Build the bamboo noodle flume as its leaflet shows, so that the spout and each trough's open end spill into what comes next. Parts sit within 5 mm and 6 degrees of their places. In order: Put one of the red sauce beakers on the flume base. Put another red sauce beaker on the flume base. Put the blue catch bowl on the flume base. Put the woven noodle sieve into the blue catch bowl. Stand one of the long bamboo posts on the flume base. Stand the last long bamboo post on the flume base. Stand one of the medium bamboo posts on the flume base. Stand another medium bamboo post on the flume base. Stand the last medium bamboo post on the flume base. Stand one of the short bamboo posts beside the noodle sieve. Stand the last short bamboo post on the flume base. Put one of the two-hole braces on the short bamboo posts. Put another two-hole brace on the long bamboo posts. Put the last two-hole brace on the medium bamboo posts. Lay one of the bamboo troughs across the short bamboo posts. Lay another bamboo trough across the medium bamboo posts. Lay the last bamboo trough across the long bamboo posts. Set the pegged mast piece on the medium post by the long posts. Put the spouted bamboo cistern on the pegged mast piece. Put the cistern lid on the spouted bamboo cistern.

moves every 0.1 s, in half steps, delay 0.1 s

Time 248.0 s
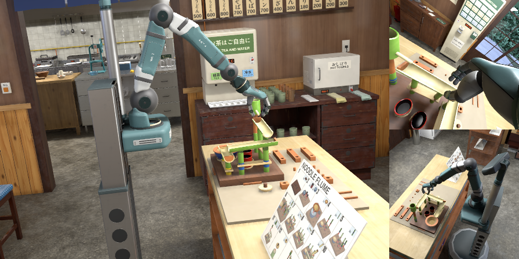C515 R564606693503598517600498494027t515525625i524567626m507567625e471494673

R495546399508534499500t500506499i499496499m500497499
R495550402508534499500t500500501i500501500m500501500
R494556404507534498500i500501500
R493562408508532496500t500498500
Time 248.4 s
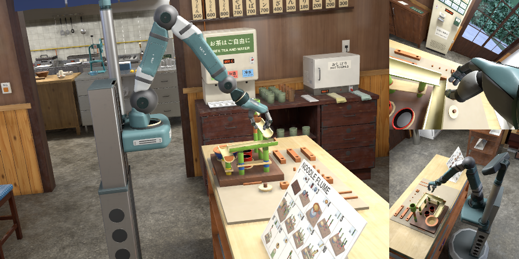C515 R563616674509597523595499468021t515529624i523565625m507565625e476496669

R492572413507530498500
R493578421507528498500
R494586429505526496500
R495592441505522496500
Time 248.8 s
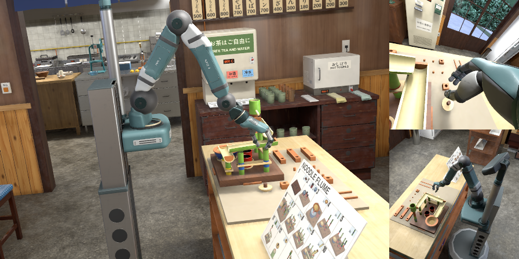C515 R562632657516595526586500448024t515527624i524566625m507566625e488502662

R497596452504518498500
R497594465502512497500
R497582475501508498500
R498554486
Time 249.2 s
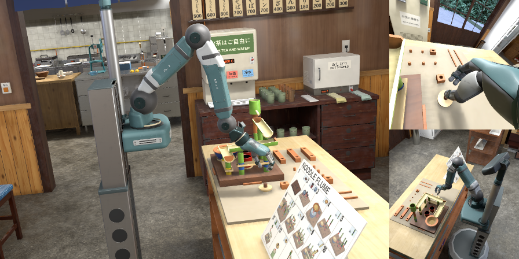C515 R562652649521594527579500439024t515527624i524566625m507566625e505516655

R499528494
R497516498
R498514499
R500514497
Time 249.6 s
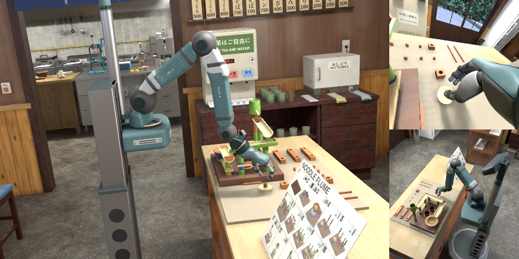C515 R561658648521594527579500438024t515527624i524566625m507566625e510523652

R501512498
R501512498
R500512500
hold
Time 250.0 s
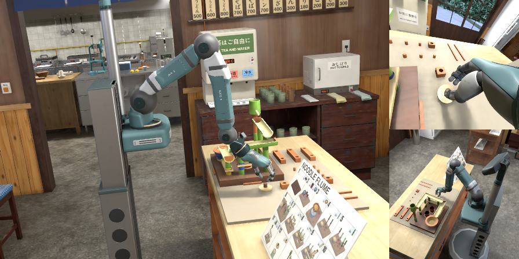C515 R562661647521594527579500438024t515527624i524566625m507566625e512525652

hold
hold
R498512499
R498524499
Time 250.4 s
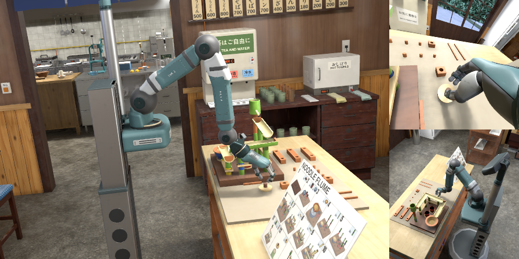C515 R562662647521594527579500438024t515527624i524566625m507566625e513526652

R500530500
R500526500t500505500i500496500m500496500
R500516500
R500506500i500495500m500496500
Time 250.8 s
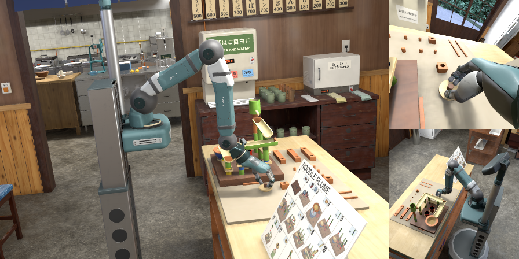C515 R562667647521594527579500438018t515530624i524563625m507564625e516532651

R498502499t500504500i500495500m500496500
R498502499i500495500m500496500
Rt500499500i500495500m500496500
Ri500495500m500496500
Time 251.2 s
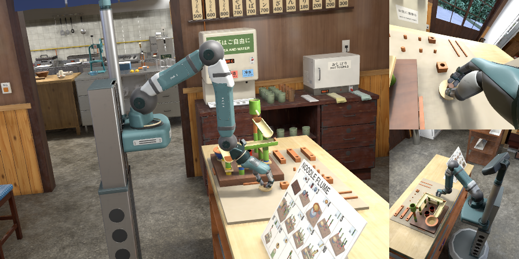C515 R561668647521594526579500438012t515532624i524559626m507560625e516532651

Ri500500499m500496501
Ri500501500m500496501
Rm500496500
Rt500504499i500497500m500500499
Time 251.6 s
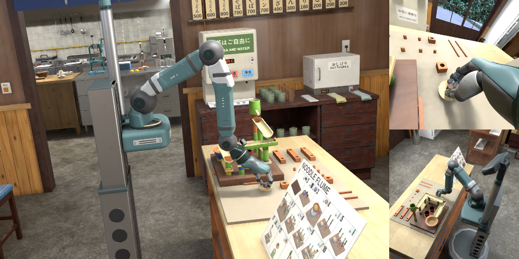C515 R562667647521594526578500438012t515530624i524558625m507556626e516532651

Rt500509498i499494498m499498498
Rt501512497i499493498m499497498
hold
hold
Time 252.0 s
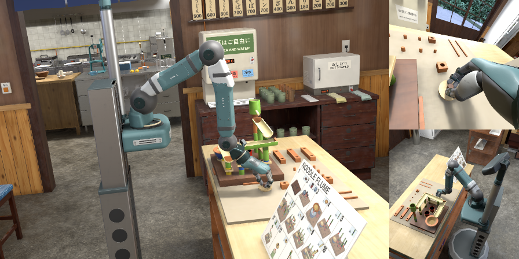C515 R561668647521594526578500438009t515532624i524556625m506556624e516532651

R502476501
R500448503
R501422508t500506499i499496499m500497499
R501406516500496500500
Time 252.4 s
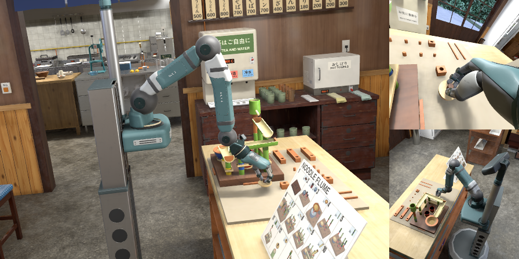C515 R561660647521594527579500438009t515533624i524556626m506556625e513527651

R503400525500494500500t501507498
R503402535500492500500t501508497
R504404546500490500500t501510497i498495498m500496498
R505408555500486500500
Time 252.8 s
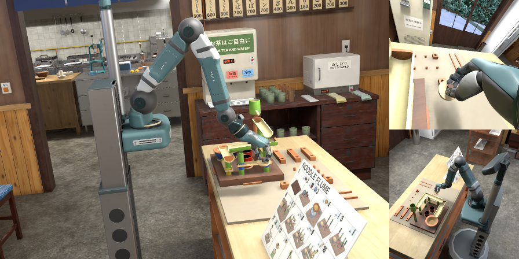C515 R562639653520594528581500442009t515533624i524556626m506556625e499510657

R505414562500486500500
R506420571502484501500i499494498
R507424576502482501500
R509428580500480500500
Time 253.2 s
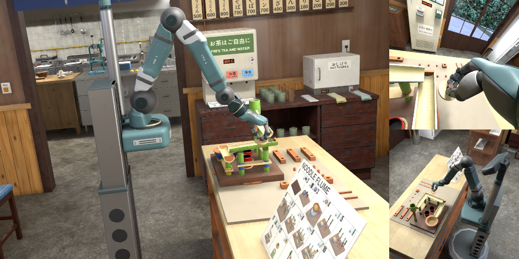C515 R562621667517594530588500452008t515533624i524556626m507556625e482498665

R509434586500480500500
R508438590502480501500
R507440595502478501500
R506444596500478500500
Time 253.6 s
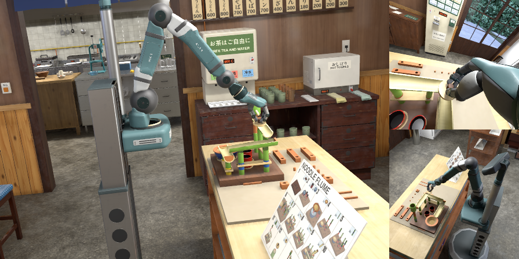C515 R564606684512594532594500465008t515533624i524556626m507556625e471494670

R508448597500478500500
R508450600501478498500
R509454603503480500500
R509456603502480501500
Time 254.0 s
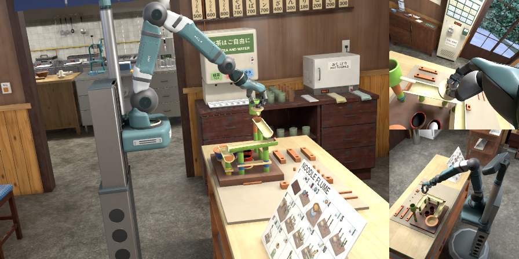C515 R565595704507594533598499481008t515533624i524556626m507556625e465492673

R509458603500480500500
R507462605500480500500
R506470606500480500500
R506480606501480498500
